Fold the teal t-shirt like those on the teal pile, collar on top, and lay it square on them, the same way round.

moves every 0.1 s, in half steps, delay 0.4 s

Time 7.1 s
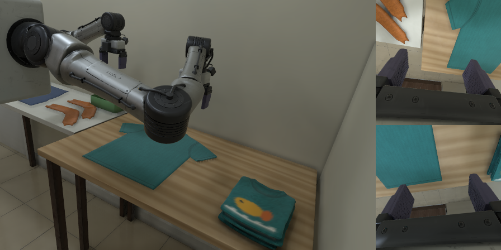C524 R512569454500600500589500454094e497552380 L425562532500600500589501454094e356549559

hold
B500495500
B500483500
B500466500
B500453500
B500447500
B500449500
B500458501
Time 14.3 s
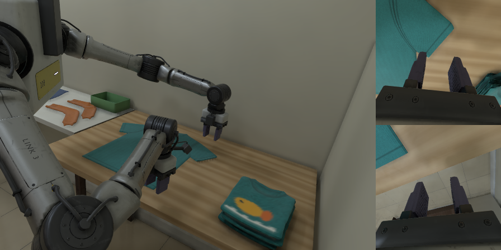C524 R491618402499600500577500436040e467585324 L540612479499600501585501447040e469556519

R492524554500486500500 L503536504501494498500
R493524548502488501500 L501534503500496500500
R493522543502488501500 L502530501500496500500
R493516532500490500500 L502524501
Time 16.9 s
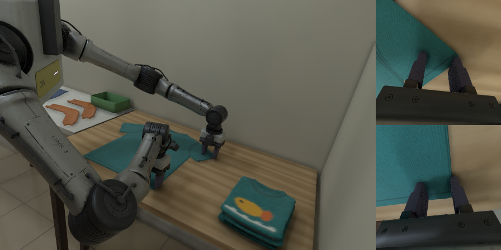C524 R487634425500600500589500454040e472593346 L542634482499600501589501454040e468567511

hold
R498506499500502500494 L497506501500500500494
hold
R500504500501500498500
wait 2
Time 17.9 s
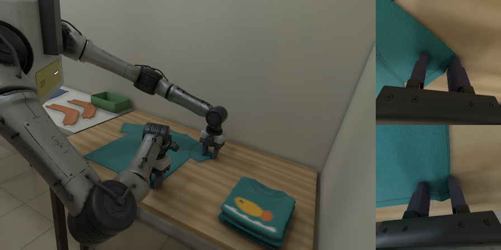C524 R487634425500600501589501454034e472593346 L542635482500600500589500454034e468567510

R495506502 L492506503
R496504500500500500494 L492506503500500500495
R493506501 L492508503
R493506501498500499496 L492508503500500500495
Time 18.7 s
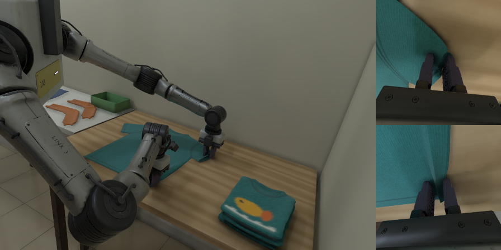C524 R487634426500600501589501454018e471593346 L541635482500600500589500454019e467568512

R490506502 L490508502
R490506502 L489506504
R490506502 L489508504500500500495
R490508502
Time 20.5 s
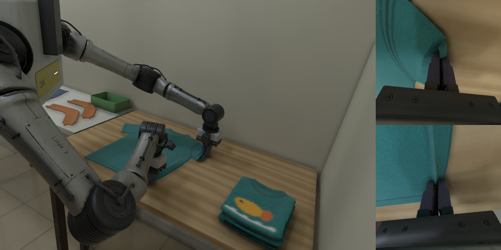C524 R484634427500600500589500454005e471594347 L538633484499600501589501454003e466568516

R493486505 L476458513
R493486505 L472458517
R491486505 L466458519500500500500
R488486506498500495500 L459462520498500495500
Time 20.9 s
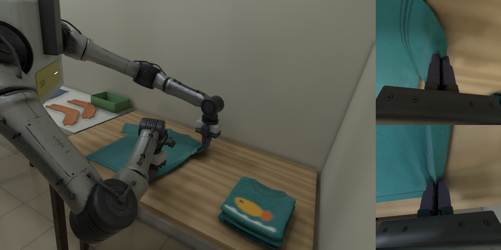C524 R483631427500600500589500454005e472593347 L536624485499600501589501454003e465565522

R487488505494500488500e517488511 L454466522494500490500e460488569
R486490506490500484500e528476516 L448474526492500485500
R488490507489500481500e532470522 L447476528489500481500
R485492508490500480500e530470526 L444480528487500480500
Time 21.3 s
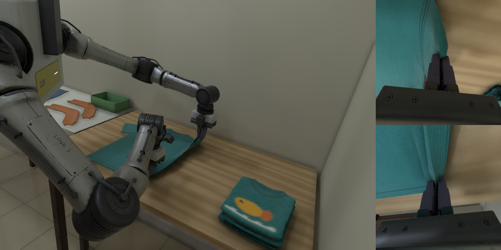C524 R482628428500600500589500454005e473593348 L530615489500600501589500454003e461562531

R483494507490500480500e530472530 L441486529489500481500
R483496507490500480500e528472534 L440494531490500480500
R485496508489500481500e526470537 L441502529488500479500
R485500508487500480500e524470543 L444508528488500479500
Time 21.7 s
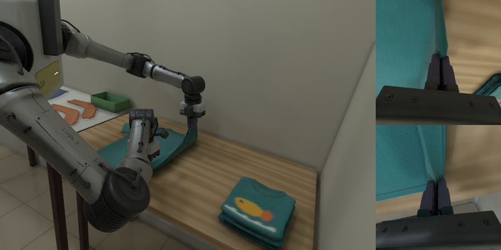C524 R479625430512599493588486455005e477589352 L519609494512599494588487454003e451560546

R485502508488500479500e522472546 L447514528490500480500
R486504506490500480500e522474546 L448520526490500480500
R486504506489500481500e519474547 L451526523489500481500
R488506506489500481500e516474550 L456530521489500481500
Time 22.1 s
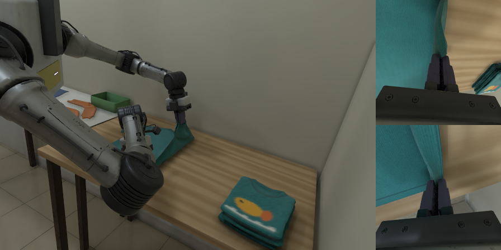C524 R476625431526595486585470456005e483583358 L507608500527595486585470456003e436561560

R491506505491500482500e512474548 L462532519489500481500
R492508503491500482500e510482545 L467536517491500482500
R492508503491500482500e503488544 L473536514491500482500
R494508504492500485500 L478536509491500482500
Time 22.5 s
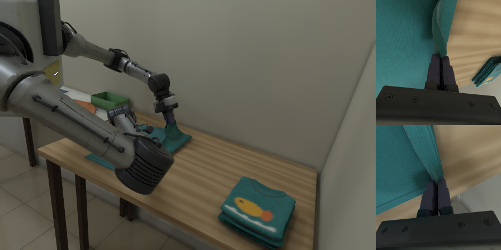C524 R473625433540589478579454460005e488577368 L496613505540589479579455459003e419562569

R496508503492500485500e499494535 L481536507493500483500
R496510503492500485500e501488538 L486536506494500486500
R497508501494500486500e503478544 L491534505494500486500
R497508501494502488500e503478539 L496532505493500488500
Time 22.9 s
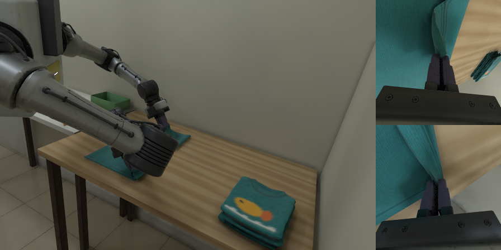C524 R471627434551581473573442463005e490573377 L490620509551582473573443463003e407562573

R500506500494502490500e503480535 L496528503494500488500
R500504500496500494500 L499516502
L500506500499500497500
hold
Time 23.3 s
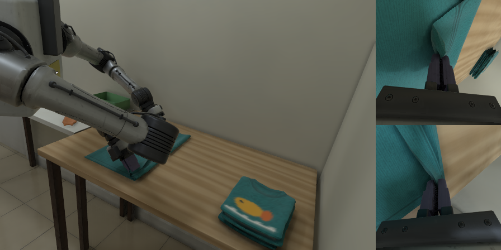C524 R471629434559574469566433466005e490571385 L488627510559575469566433466003e400565573

hold
hold
hold
hold
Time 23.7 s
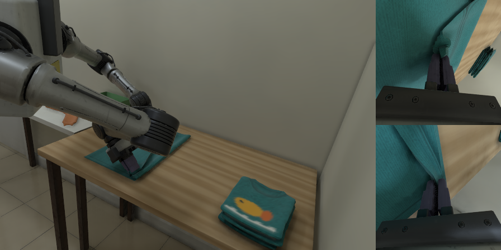C524 R470630434562571467563430467005e490568390 L487630510562571468563430467003e398567573

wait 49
Re501490507 L510490498
L519478493
R504498500e505482513 L526474493498498499500
Re506480514 L527476491
Re504480515 L521480493
R501498498e503482512 L516484494
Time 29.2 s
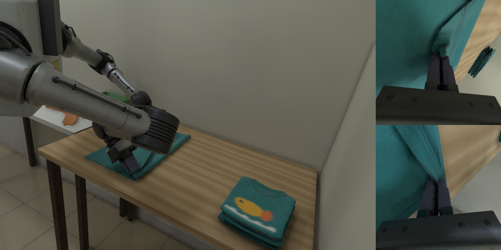C524 R470630434562571467563430467005e490568390 L488629510562572468564430467003e399567573

Re503482512 L508496497
Re503482512 L504504497
R500498500498500499500e502482514 L500512500
R503498499e502482514 L496520503
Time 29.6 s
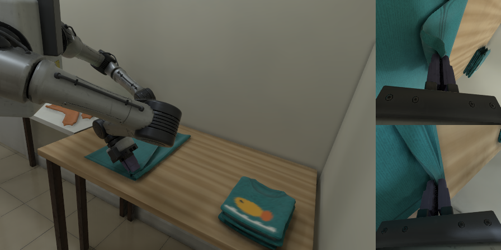C524 R471630434562571467563430468005e491564393 L493624508562571468564430468003e402567572

Re503482512 L494526504
Re501482512 L492524503
R500500500 L495514502
hold
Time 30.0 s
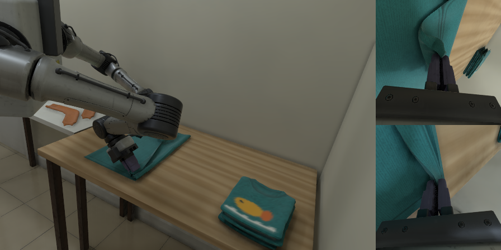C524 R471629434562571467563429468005e492560396 L494625508562571468564430468003e403567572

L500502500
hold
hold
hold
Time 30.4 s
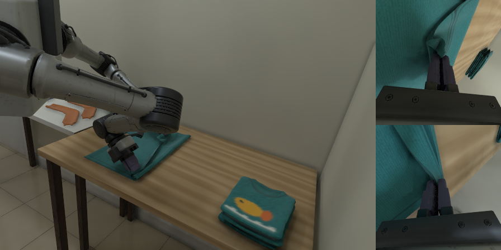C524 R471629434562571466563429468005e492557398 L493629508562571468564430468003e402569571

hold
R499500502 L492500503501502498500
R496502503 L484502506
R494502504 L478502509
R494502504 L478502509
R496502503 L483502507
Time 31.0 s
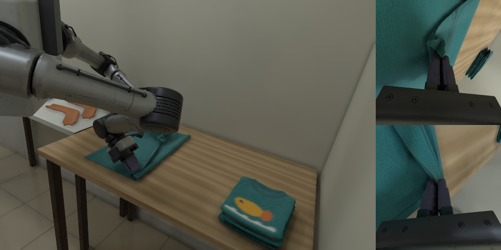C524 R471629434562571466563429468005e492557398 L493629508562571468564430468003e402569571

R496502503 L486504506
R497502501 L493504505
R497502501 L496504503
hold
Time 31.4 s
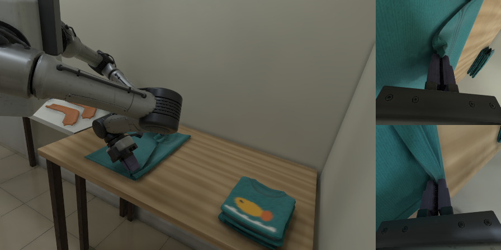C524 R471630434562571466563429468005e492558398 L489630510563571467563429467003e399567572

hold
hold
hold
R500502500501498498511 L501498503499500502515
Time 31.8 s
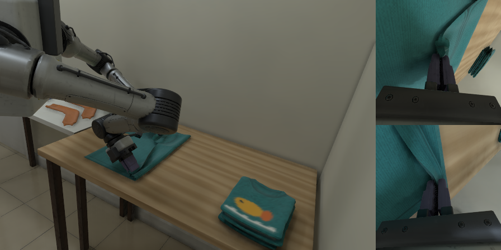C524 R470630435562571466563429468005e491558399 L487631511563571467563429467003e397567573

L501498503499500502513
R500502500
hold
hold
hold
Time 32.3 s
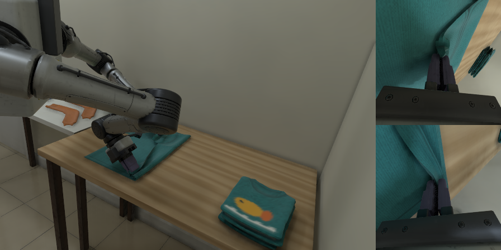C524 R470630435563570467563429468005e491558399 L487630511562571467563430468003e397567573

R495500502 L496498503
R488498506 L490498506
R482496509 L482498509
R480496510 L480498510
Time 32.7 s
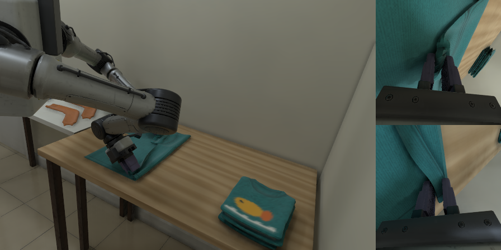C524 R470630435563570467563429468016e491558399 L487630511562571467563430468016e397567573

R476496513e492492530 L476496513
R473496514501500503500e489482541 L471496515
R469492518503500504500 L468492516503500504500
R465490517504500506500 L467488517504500506500
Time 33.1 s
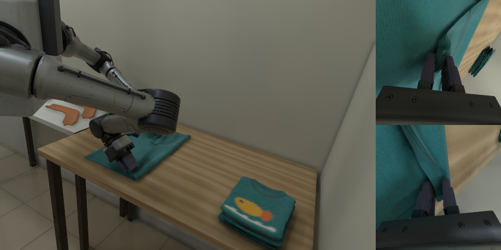C524 R467630436563570467563429468016e491559401 L485630513562571467563430468016e396565574

R465484517506500512500 L465482517506500512500
R464476518507500517500e500490504 L464476518507500517500
R464468518510500520500e505472507 L464468520510500520500
R464464520513500524500e508460506 L464464520513500524500
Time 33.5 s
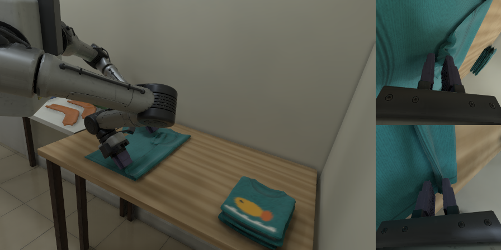C524 R461629439562572468564430467016e489557407 L479629516561573468564431467016e391561576

R464464520512500526500 L463464517514500527500
R467464517513500524500 L468466516512500526500
R481478511508500515500 L480480510
R494492504 L494492504502502505500
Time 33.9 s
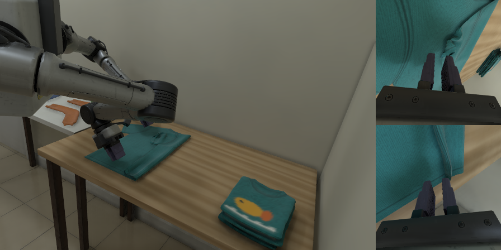C524 R454623443552581473572441463016e489555408 L471623520552581473572442463016e387553578

hold
hold
R519504489499502502490 L525500490502500501490
R535506479 L550502480
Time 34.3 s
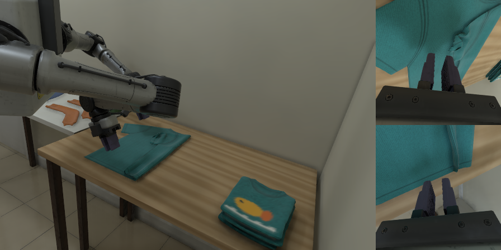C524 R448617446541589480579454460016e490551407 L465618523540589479579455459016e385547579

R546508473501500503500 L563504471502498501500
R545508475e521482457 L560508471
R540510477501500503500 L553510477501500503500e558532486
R538510481501500503500 L550508480501500503500
